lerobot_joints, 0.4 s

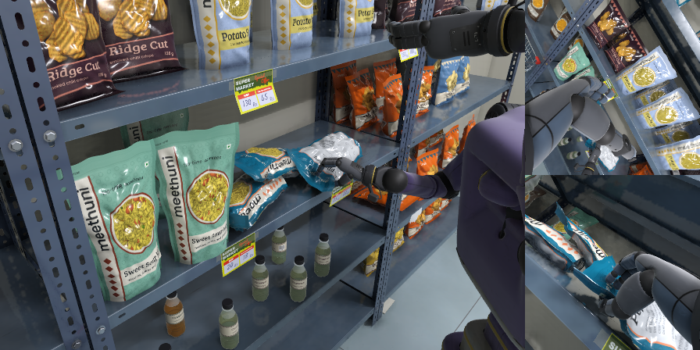R joints 15 31 -22 125 -44 -62 63, 550 -312 959, 76 -31 -57, 53 -22 82, 30, tips 17 17 105, 26 62 107, 7 62 107. L joints 104 26 -24 99 78 -83 123, 472 93 1452, 4 -100 -2, -95 -5 31, 83, tips 17 11 104, 26 -92 107, 7 -92 107. Torso joints 297. Camera 732 795 1547, 0 -89 -46, -100 0 -1
{"right_j1.pos": 14.6, "right_j2.pos": 30.8, "right_j3.pos": -21.9, "right_j4.pos": 125.0, "right_j5.pos": -43.9, "right_j6.pos": -62.2, "right_j7.pos": 63.3, "right_grip.pos": 36, "right_thumb_x.pos": 17.0, "right_thumb_y.pos": 17.1, "right_thumb_z.pos": 105.4, "right_index_x.pos": 26.3, "right_index_y.pos": 62.5, "right_index_z.pos": 106.7, "right_middle_x.pos": 7.2, "right_middle_y.pos": 62.5, "right_middle_z.pos": 106.7, "left_j1.pos": 104.2, "left_j2.pos": 25.6, "left_j3.pos": -24.4, "left_j4.pos": 98.9, "left_j5.pos": 77.7, "left_j6.pos": -83.4, "left_j7.pos": 122.6, "left_grip.pos": 100, "left_thumb_x.pos": 16.7, "left_thumb_y.pos": 10.8, "left_thumb_z.pos": 104.2, "left_index_x.pos": 26.3, "left_index_y.pos": -91.8, "left_index_z.pos": 106.6, "left_middle_x.pos": 7.2, "left_middle_y.pos": -91.8, "left_middle_z.pos": 106.6, "t1.pos": 297.4}

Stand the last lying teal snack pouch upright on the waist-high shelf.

{"right_j1.pos": 14.4, "right_j2.pos": 30.8, "right_j3.pos": -21.9, "right_j4.pos": 124.8, "right_j5.pos": -44.2, "right_j6.pos": -61.9, "right_j7.pos": 63.7, "right_grip.pos": 19, "right_thumb_x.pos": 17.1, "right_thumb_y.pos": 23.0, "right_thumb_z.pos": 105.5, "right_index_x.pos": 26.3, "right_index_y.pos": 53.0, "right_index_z.pos": 106.8, "right_middle_x.pos": 7.2, "right_middle_y.pos": 53.0, "right_middle_z.pos": 106.8, "left_j1.pos": 104.2, "left_j2.pos": 25.6, "left_j3.pos": -24.4, "left_j4.pos": 98.9, "left_j5.pos": 77.7, "left_j6.pos": -83.4, "left_j7.pos": 122.5, "left_grip.pos": 100, "left_thumb_x.pos": 16.7, "left_thumb_y.pos": 10.8, "left_thumb_z.pos": 104.2, "left_index_x.pos": 26.3, "left_index_y.pos": -91.7, "left_index_z.pos": 106.6, "left_middle_x.pos": 7.2, "left_middle_y.pos": -91.7, "left_middle_z.pos": 106.6, "t1.pos": 297.3}
